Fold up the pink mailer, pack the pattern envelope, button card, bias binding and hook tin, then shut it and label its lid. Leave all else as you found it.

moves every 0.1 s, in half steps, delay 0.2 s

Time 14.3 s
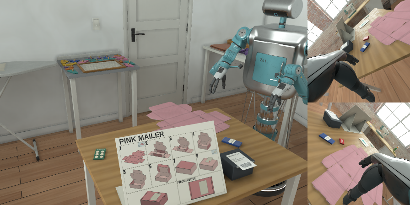C524 R599651652500600500426500432096t515488623i521606624m504606625e612644729 L669657606500600500574500567096t515512623i521394624m504394625e739657635

hold
R500500498500498500500
R499502490500488504500e486490505
R498504476501472508500e465476510
R500510468503458510500e445458518
R496518468503448510500e434442526
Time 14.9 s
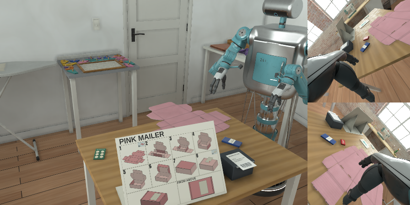C524 R598651651498600500431499428096t515488623i521606624m504606625e611643729 L669657606500600500574500567096t515512623i521394624m504394625e739657635

R491528479504446506500e428428539
R480536497506450502500e429418547
R467536514504460496500e437414554
R456532527501472490500e450416557
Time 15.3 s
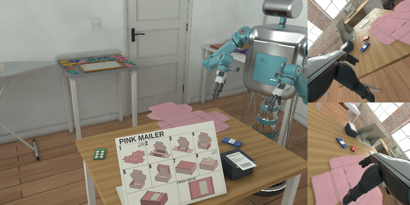C524 R597656645491600502461499408096t515488623i521606624m504606625e598632734 L669657606500600500574500567096t515512623i521394624m504394625e739657635

R448522533497484486500e464424556
R450512533495494488500e475438550
R462506527495500492500e486458535
R479502515498500494500e493478518
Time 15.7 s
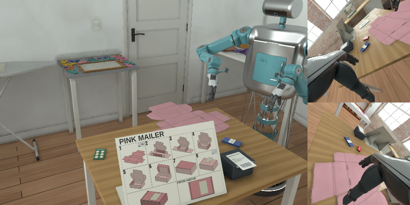C524 R588662651497600502478501402096t515488623i521606624m504606625e587615745 L669657606500600500574500567096t515512623i521394624m504394625e739657635

hold
hold
hold
L498500500
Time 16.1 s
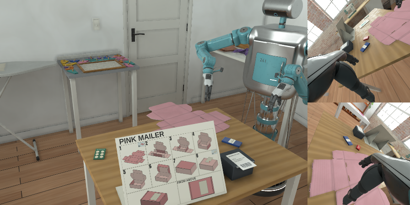C524 R584662654500600500478500402096t515488623i521606624m504606625e585609750 L669657606500600500574500567096t515512623i521394624m504394625e739657635

L490502503500504500500
L472504506500514500500e493496486
L448506509498526502500e484494473
L429508515498534502500e475492460
L413514522498542502500e467488450
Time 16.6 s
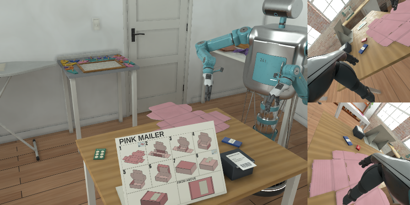C524 R584662654500600500478500402096t515488623i521606624m504606625e585609750 L665658607500600500578500562096t515512623i521394624m504394625e738657634

L404518526498550502500e462480440
L402522528500554502500e460474432
L405528526502554500500e455466427
L413534518502550498500e455456423
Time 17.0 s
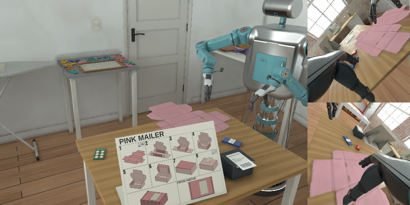C524 R584662654500600500478500402096t515488623i521606624m504606625e585609750 L646661611499600498594501534096t515512623i521394624m504394625e731654624

L422536503504544496500e455446421
L433536484506538496500e457438423
L445534461506528496500e463432426
L456528437504516496500e467428430
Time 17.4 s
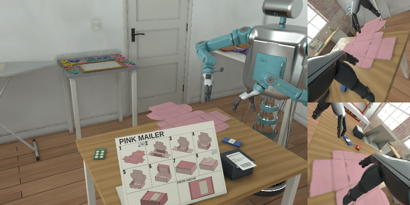C524 R584662654500600500478500402096t515488623i521606624m504606625e585609750 L628668614502600499600497499096t515512623i521394624m504394625e720645608

L464516416504504498500e474426436
L471506398502496500500e480426445
L479494387500490502500e485430453
L485484387498486506500e491436460
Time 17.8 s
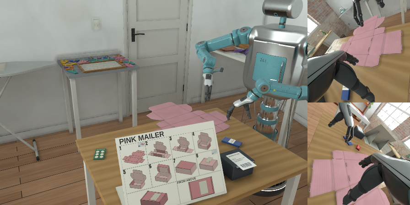C524 R584662654500600500478500402096t515488623i521606624m504606625e585609750 L619673600506600502599494490096t515512623i521394624m504394625e712630593

L491478392498484506500e496444468
L494474406498484506500e496454476
L497478426496486506500e499466484
L499484452496492506500e501478490
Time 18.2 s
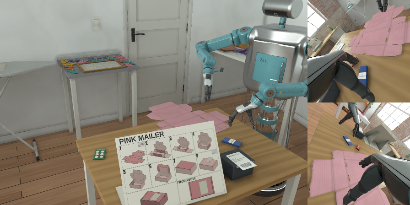C524 R584662654500600500478500402096t515488623i521606624m504606625e585609750 L616670577503600501600497500096t515512623i521394624m504394625e710616585

L501492478498496502500
L502498494
hold
hold
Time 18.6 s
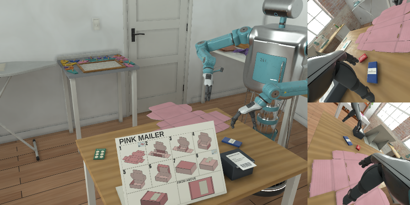C524 R584662654500600500478500402096t515488623i521606624m504606625e585609750 L616667568500600500600500505096t515512623i521394624m504394625e709611583

hold
R500498500
Re498504500 Le502506496
Re496508500 L500498500e504510494
Re494512500 Le505512490
R498498500e494512500 Le503512490
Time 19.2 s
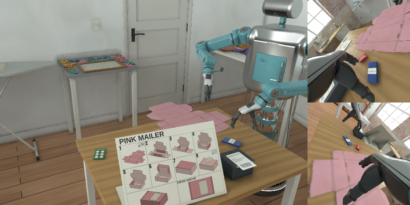C524 R584662654500600500478500402096t515488623i521606624m504606625e585609750 L616667568500600500600500505096t515512623i521394624m504394625e710611582

Re494516500 Le505514488
R500498500e492518501 L500498500e505516486
Re490520499 Le505520486
R500498500e490522499 Le505524486
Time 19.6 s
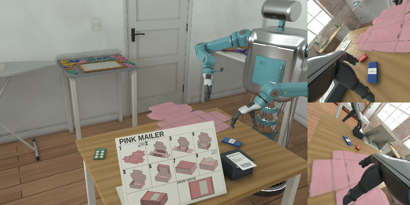C524 R584662654500600500478500402096t515488623i521606624m504606625e584612750 L616667568500600500600500505096t515512623i521394624m504394625e710614580

Re488524499 L500498500e505524484
Re488526497 Le503526482
Re486526497 L500500500500500500500e503528482
Re486528495 Le501528482
